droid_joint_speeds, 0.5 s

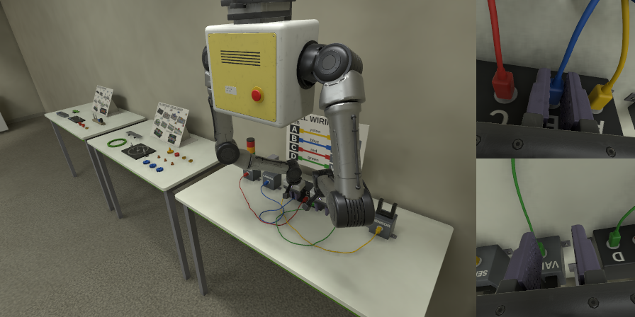R joints -22 23 -36 108 -4 -68 42, 201 -161 128, 20 1 -98, -2 100 0, 34. L joints -6 1 -37 76 -12 -61 42, 295 38 54, 21 1 -98, -2 100 0, 15. Torso joints 738. Base. Camera -674 -573 876, 61 64 -47, 70 -72 -6

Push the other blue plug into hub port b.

[0.00, 0.00, 0.00, 0.00, 0.00, 0.00, 0.00, 0.64, 0.00, 0.00, 0.00, 0.00, 0.00, 0.00, 0.00, 0.66, 0.000, 0.000, 0.000, 0.000]
